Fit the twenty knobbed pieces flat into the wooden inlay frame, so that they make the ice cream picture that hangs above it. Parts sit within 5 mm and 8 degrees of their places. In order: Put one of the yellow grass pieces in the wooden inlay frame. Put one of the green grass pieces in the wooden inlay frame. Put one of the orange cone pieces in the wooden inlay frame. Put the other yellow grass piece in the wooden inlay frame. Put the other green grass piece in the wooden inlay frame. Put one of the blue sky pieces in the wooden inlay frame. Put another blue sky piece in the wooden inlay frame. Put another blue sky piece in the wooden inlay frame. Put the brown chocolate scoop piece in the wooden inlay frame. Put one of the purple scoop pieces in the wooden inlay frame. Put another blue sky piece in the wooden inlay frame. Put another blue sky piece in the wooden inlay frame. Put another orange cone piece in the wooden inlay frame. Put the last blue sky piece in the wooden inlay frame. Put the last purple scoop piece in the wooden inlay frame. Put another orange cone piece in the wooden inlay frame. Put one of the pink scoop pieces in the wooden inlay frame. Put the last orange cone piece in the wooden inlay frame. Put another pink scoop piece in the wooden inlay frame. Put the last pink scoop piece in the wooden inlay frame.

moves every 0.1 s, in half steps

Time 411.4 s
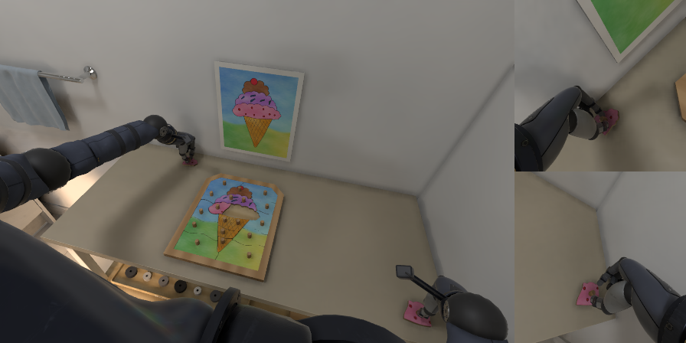C543 R600652302501600500571499571011t515528625i515565626m506543574r490540566l479539559e552612211 L439659436500600500459500409000t515465625i516443626m506456570r490460562l479461556e391593346

Lm500500497r500500497l500499498
hold
Lm500500497r500499498l500499498
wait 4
Lt501491498m500499499r499499499
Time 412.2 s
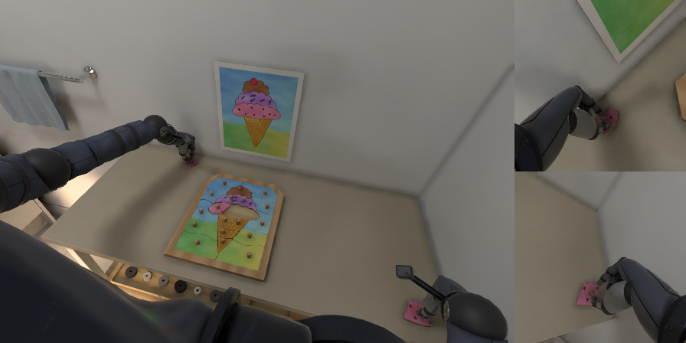C543 R600652302501600500571499571011t515528625i515565626m506543574r490540566l479539559e552612211 L439659436500600500459500409000t515465625i516443626m506456566r490459559l478459553e391593346

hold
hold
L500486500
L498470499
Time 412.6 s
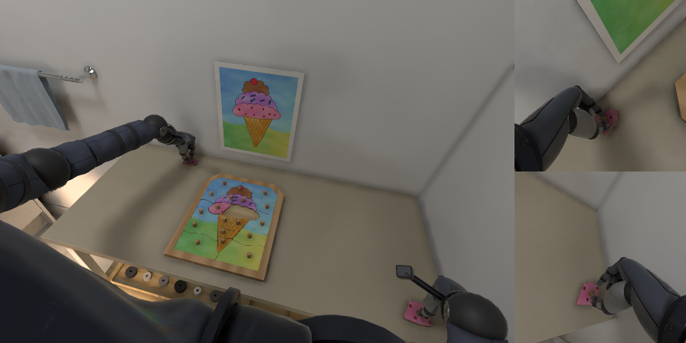C543 R600652302501600500571499571011t515528625i515565626m506543574r490540566l479539559e552612211 L440658436500600500458500409001t515465625i516443626m506455565r490458558l478459553e391593346

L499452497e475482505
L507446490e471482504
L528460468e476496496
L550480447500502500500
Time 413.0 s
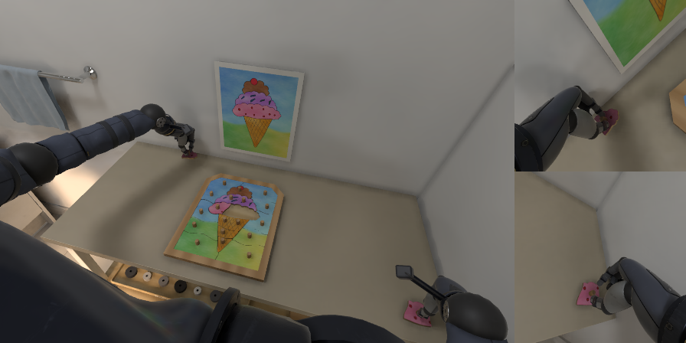C543 R600652302501600500571499571011t515528625i515565626m506543574r490540566l479539559e552612211 L442648432500600500459500409001t515465625i516443626m506455565r490458558l478459553e385591346

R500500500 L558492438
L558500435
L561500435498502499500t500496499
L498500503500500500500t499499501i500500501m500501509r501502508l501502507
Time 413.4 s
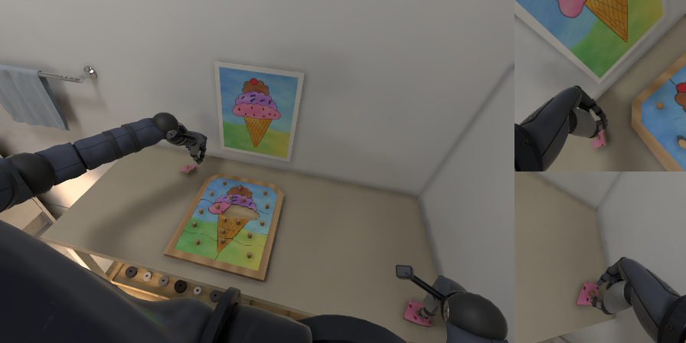C543 R600652302501600500571499571011t515528625i515565626m506543574r490540566l479539559e552612211 L455647418500600500457500410000t516460624i517448624m506455565r490458558l478459553e384595343

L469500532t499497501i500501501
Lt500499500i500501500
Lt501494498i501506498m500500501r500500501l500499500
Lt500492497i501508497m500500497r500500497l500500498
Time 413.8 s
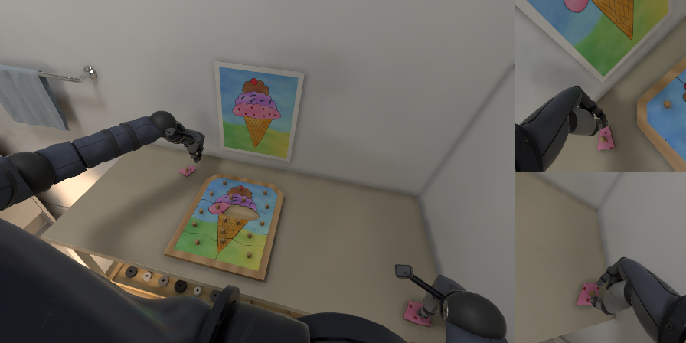C543 R600652303501600500571499571011t515528625i515565626m506543574r490540566l479539559e552612211 L451647422500600500458500409000t515461625i517450625m506456574r490460566l479461560e384594344

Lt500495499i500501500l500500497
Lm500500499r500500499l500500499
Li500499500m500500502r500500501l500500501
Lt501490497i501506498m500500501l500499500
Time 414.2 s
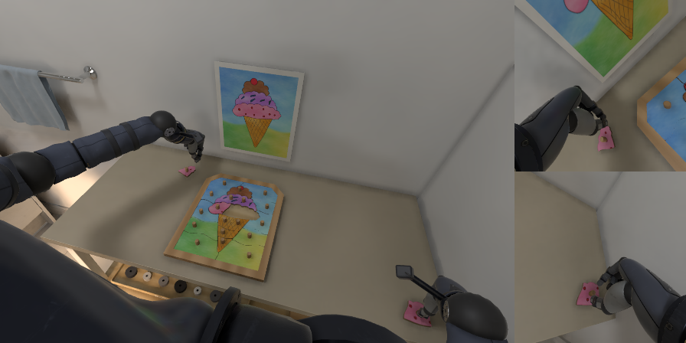C543 R600652303501600500571499571011t515528625i515565626m506543574r490540566l479539559e552612211 L451647422500600501458500409000t515460625i517448626m506456572r490460564l479461558e384594344

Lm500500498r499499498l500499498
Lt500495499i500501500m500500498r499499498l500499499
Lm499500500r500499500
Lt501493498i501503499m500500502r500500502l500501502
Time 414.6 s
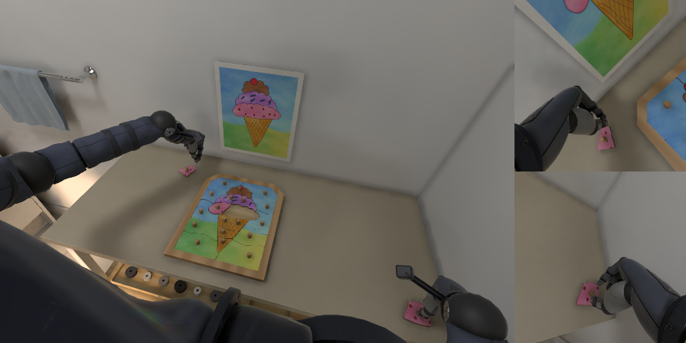C543 R600652302501600500571499571011t515528625i515565626m506543574r490540566l479539559e552612211 L451647422500600501458500409000t514460625i517448626m506456570r490459563l479460557e384594344

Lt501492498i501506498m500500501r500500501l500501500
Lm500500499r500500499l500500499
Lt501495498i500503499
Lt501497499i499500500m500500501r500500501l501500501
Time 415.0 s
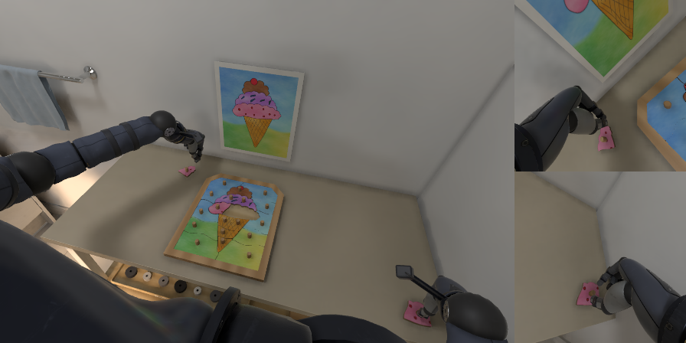C543 R600652302501600500571499571011t515528625i515565626m506543574r490540566l479539559e552612211 L451647422500600501458500409000t514460625i517450625m506456571r490459563l478460556e384594344

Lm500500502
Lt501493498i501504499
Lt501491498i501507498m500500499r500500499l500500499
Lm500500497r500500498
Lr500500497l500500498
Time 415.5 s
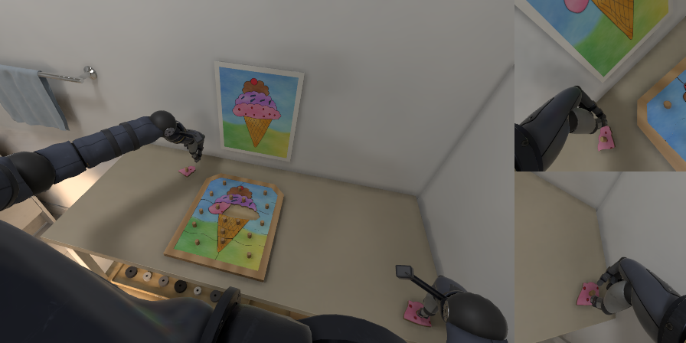C543 R600652302501600500571499571011t515528625i515565626m506543574r490540566l479539559e552612211 L451647422500600501458500409000t514459625i517448626m506456570r490459563l479461557e384594344

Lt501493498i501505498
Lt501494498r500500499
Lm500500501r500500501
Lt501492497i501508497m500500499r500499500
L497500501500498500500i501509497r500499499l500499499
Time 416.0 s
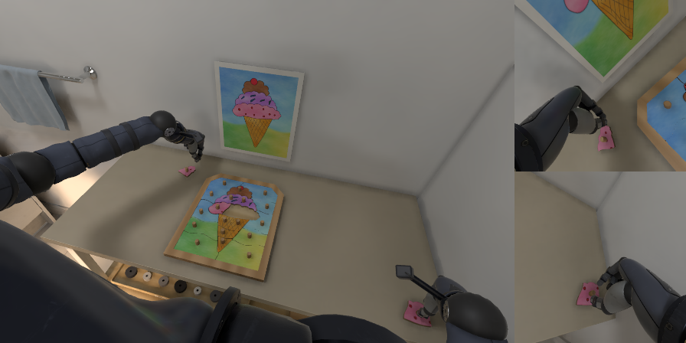C543 R600652303501600500571499571011t515528625i515565626m506543574r490540566l479539559e552612211 L451647422500600501458500409000t514458625i517448626m506456570r490459562l479461556e384594344

L474512499500488500500t501496498i500504499m500500499r500500499l500499500
L447524496500476500500t501506499i499495500m500500503r500500502l500500502
L446526495498476499500t501513500i499488500m500500505r500500502l501502503
L459518497498482499500t501513500i499487500m500500505r500500502l501501503
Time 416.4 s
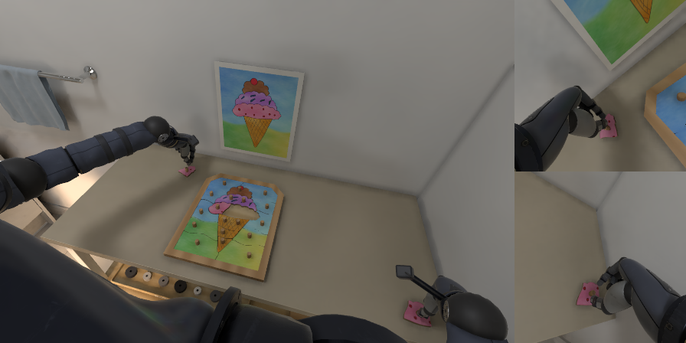C543 R600652302501600500571499571011t515528625i515565626m506543574r490540566l479539559e552612211 L443651422500600500471500404000t515463624i516444626m506457572r490459563l479461557e379596341

L479510498500490500500i499490500m500500502r500500502l500500502
Lm500500501
Lt500501500r500500502l500500501
L500500500r500501501
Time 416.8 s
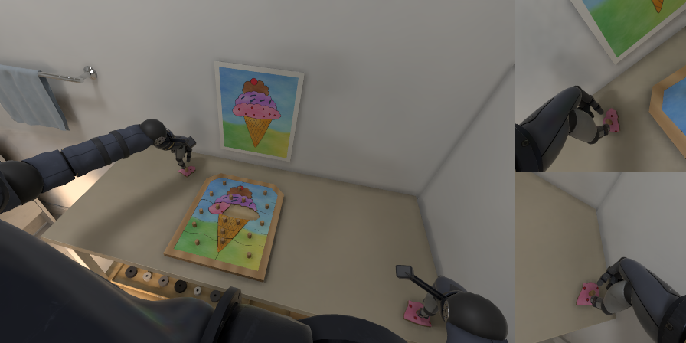C543 R600652303501600500571499571011t515528625i515565626m506543574r490540566l479539559e552612211 L440652422500600500475500403011t515472624i515435626m506456574r490459565l479461559e378597340

Lr500501501
hold
L500500500
hold
hold
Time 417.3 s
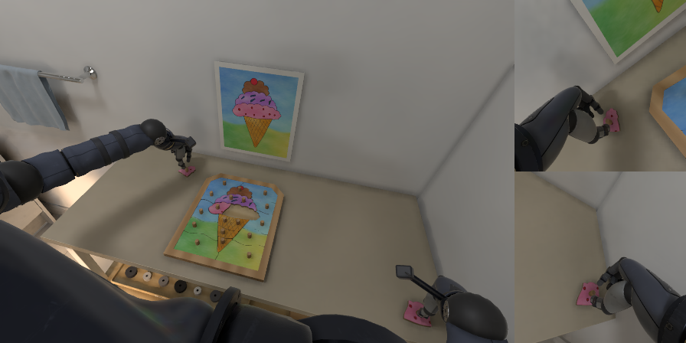C543 R600652302501600500571499571011t515528625i515565626m506543574r490540566l479539559e552612211 L440652422500600500475500403012t515472624i515435626m506456574r490460566l479461560e378597340

L499512502
L497522501
L499524502
L499522502
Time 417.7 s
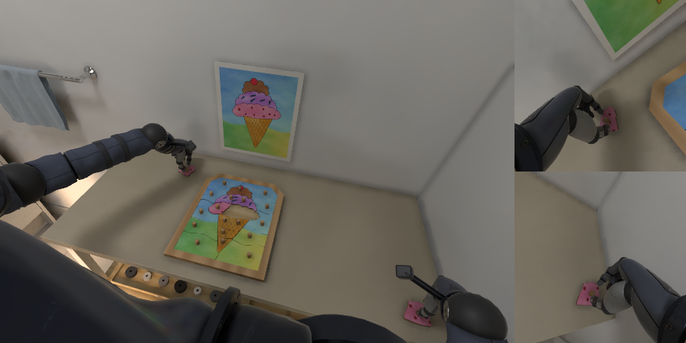C543 R600652303501600500571499571011t515528625i515565626m506543574r490540566l479539559e552612211 L440656422500600500475500403012t515472624i515435626m506456574r490460566l479461560e379598339

L500516500
L500510500
L500506500
hold
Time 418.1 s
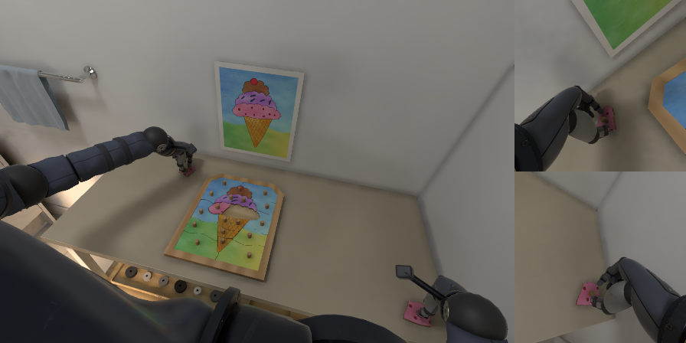C543 R600652302501600500571499571011t515528625i515565626m506543574r490540566l479539559e552612211 L440659422500600500475500403012t515472624i515435626m506456574r490460566l479461560e380599339

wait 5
Lt500495500i500505500
hold
Lt500495500i501506500
Lt500495500i501506500
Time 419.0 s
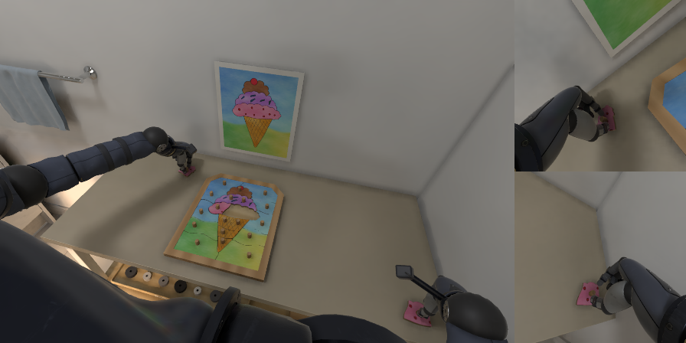C543 R600652303501600500571499571011t515528625i515565626m506543574r490540566l479539559e552612211 L440658422500600500475500403005t515467624i516439626m506456574r490460566l479461560e380599339

Lt500496500i501506500
Lt500496500i501506500
Lt500497499i500505498m500500499r500500499l500500499
Lt500496498m500500497r500500497l500500498
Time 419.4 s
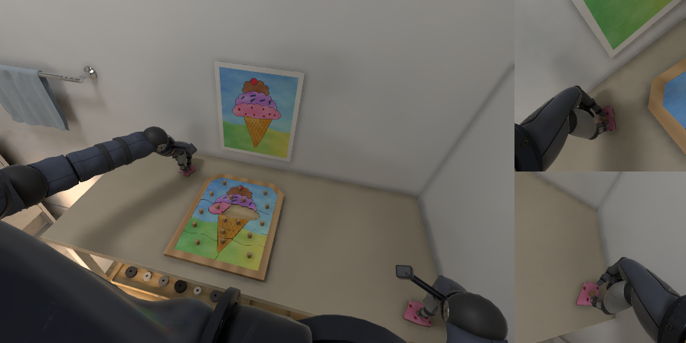C543 R600652302501600500571499571011t515528625i515565626m506543574r490540566l479539559e552612211 L440658422500600500475500403001t515466625i516443627m506456574r490460566l479461559e380599339

Ll500500497
Lm500500497r500500497
Lm500500497l500499498
hold
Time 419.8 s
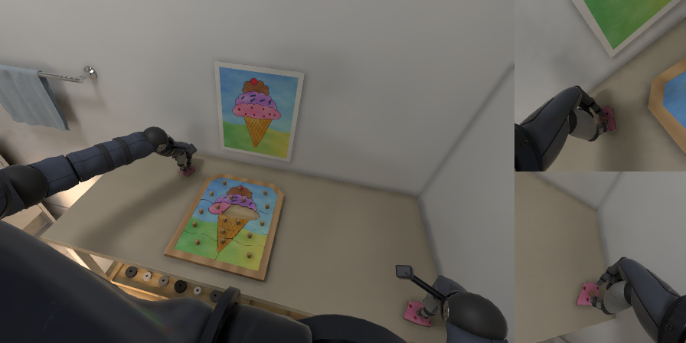C543 R600652302501600500571499571011t515528625i515565626m506543574r490540566l479539559e552612211 L440659422500600500475500403002t515466624i516443625m506456570r490460562l478461556e380599339

Lm500500498r500499498l500499499
hold
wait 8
L500496500
L500490500
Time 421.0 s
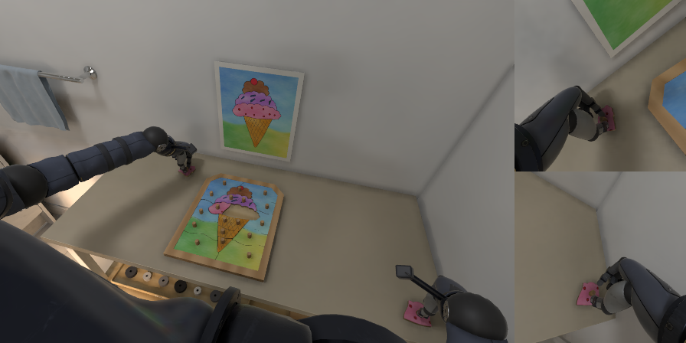C543 R600652303501600500571499571011t515528625i515565626m506543574r490540566l479539559e552612211 L440658422500600500475500403002t515466624i516443625m506456569r490459561l478460555e380599339

L500486500
L500486500
hold
L500496500
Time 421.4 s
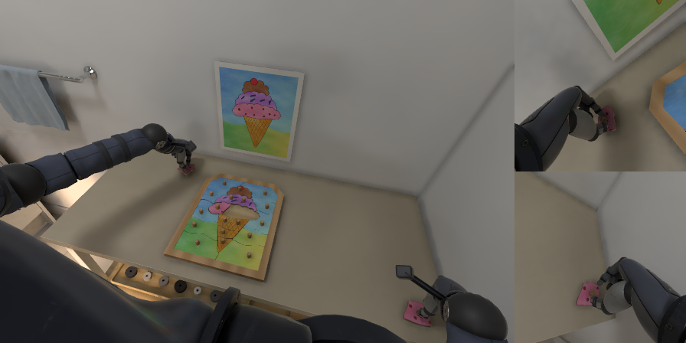C543 R600652302501600500571499571011t515528625i515565626m506543574r490540566l479539559e552612211 L440656422500600500475500403002t515466624i516443625m506456569r490459561l478460555e379598339

hold
L500500500
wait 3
L500486500
L503470499e490486508
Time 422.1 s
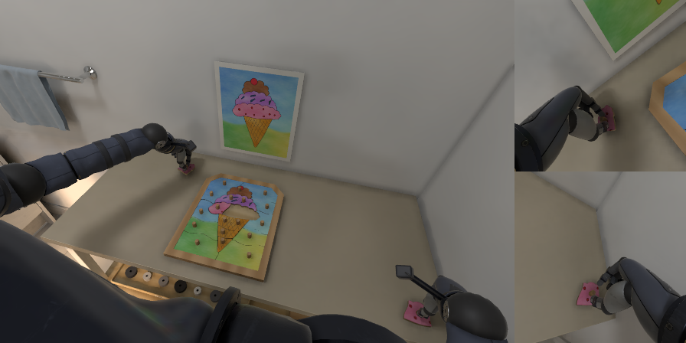C543 R600652303501600500571499571011t515528625i515565626m506543574r490540566l479539559e552612211 L440655422500600500475500403002t515466624i516443625m506456569r490459561l478460555e379598339

L511458491500506500500
L524460478500514500500
L542474463500524500500
L557490451500532500500
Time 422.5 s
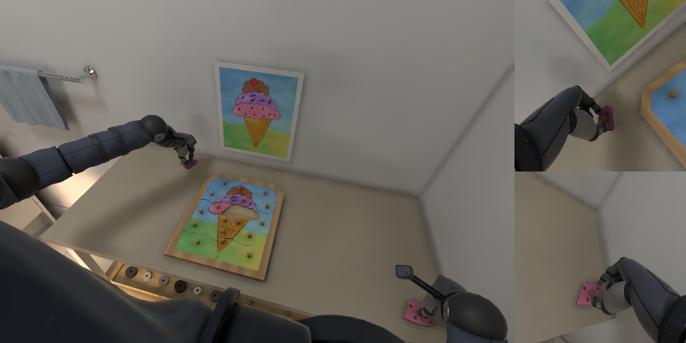C543 R600652302501600500571499571011t515528625i515565626m506543574r490540566l479539559e552612211 L445647417500600500465500406002t515466624i516443625m506456569r490459561l478460555e377595340

L564500444500536500500
L566500445498538499500
L563500446498536499500
L563500446500536500500
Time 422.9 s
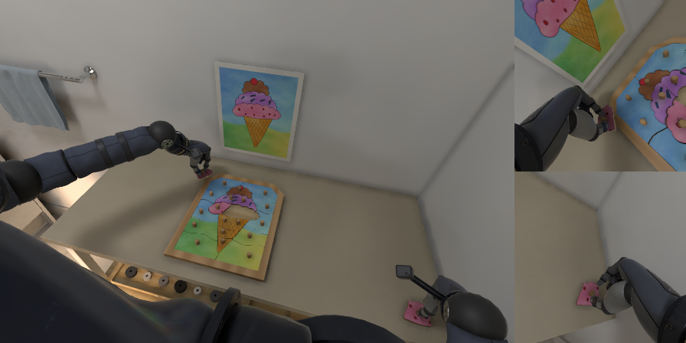C543 R600652303501600500571499571011t515528625i515565626m506543574r490540566l479539559e552612211 L459647405500600500440500420002t515466624i516443625m506456569r490459561l478460555e379597340

L563500446500536500500
L563500446500536500500e519496508
L563498446500536500500
L563498446498536499500
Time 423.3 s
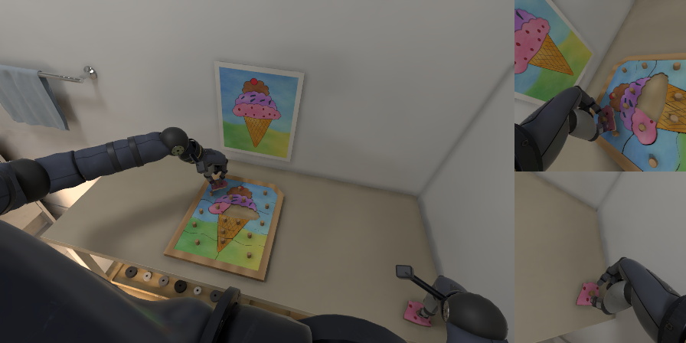C543 R600652302501600500571499571011t515528625i515565626m506543574r490540566l479539559e552612211 L473647393500600501421500439002t515466624i516443625m506456569r490459561l478460555e383597341

L563500446498536499500
L562500447500536500500
L563500446500536500500
L562502447500536500500
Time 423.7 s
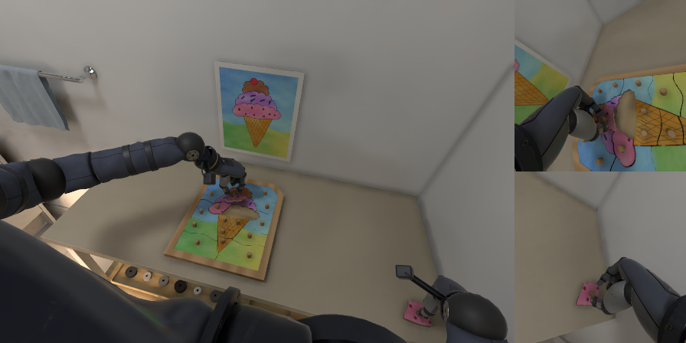C543 R600652303501600500571499571011t515528625i515565626m506543574r490540566l479539559e552612211 L487647381500600501407500464002t515466624i516443625m506456569r490459561l478460555e391597343

L556510453500532500500
L544518462500526500500
L523526480498514499500
L506528494
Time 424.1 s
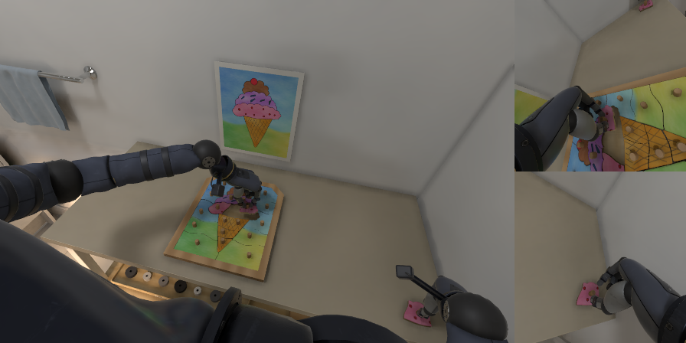C543 R600652302501600500571499571011t515528625i515565626m506543574r490540566l479539559e552612211 L497650373500600501402500482002t515466624i516443625m506456569r490459561l478460555e399599343

L498518499
hold
hold
L500500500
hold
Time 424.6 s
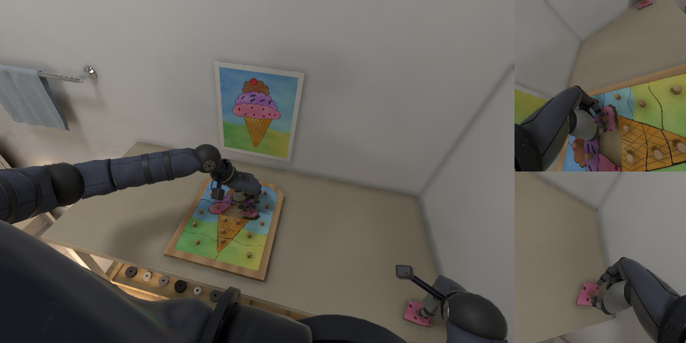C543 R600652302501600500571499571011t515528625i515565626m506543574r490540566l479539559e552612211 L497653373500600500402500482002t515466624i516443625m506456569r490459561l478460555e399600342

hold
hold
L503500499503500499500
L507502497
L505504496
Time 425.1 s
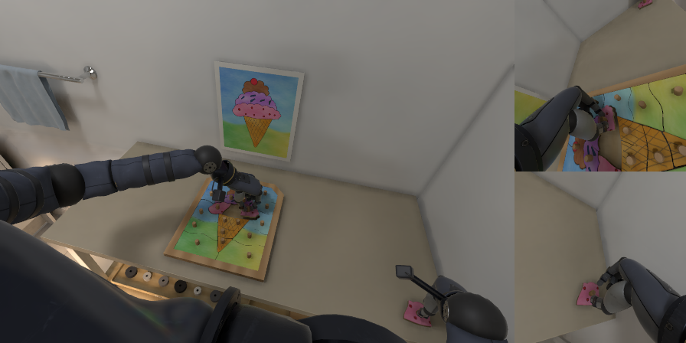C543 R600652302501600500571499571011t515528625i515565626m506543574r490540566l479539559e552612211 L498653373500600501402501482002t515466624i516443625m506456569r490459561l478460555e399600342

L503506499
L500506500
L500506500
hold
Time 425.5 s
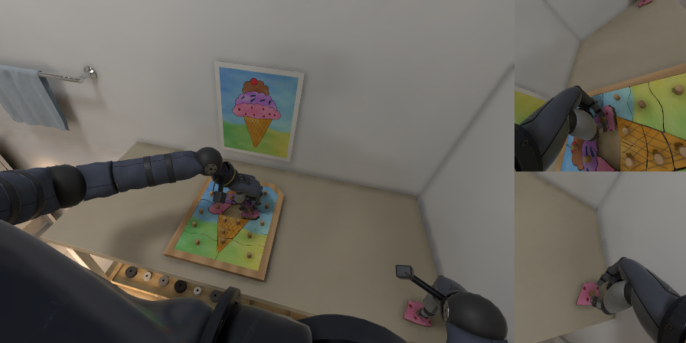C543 R600652303501600500571499571011t515528625i515565626m506543574r490540566l479539559e552612211 L498655373500600501402501482002t515466624i516443625m506456569r490459561l478460555e400600342

hold
hold
hold
hold
hold
hold
L498500499
L499500497
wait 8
L497502501
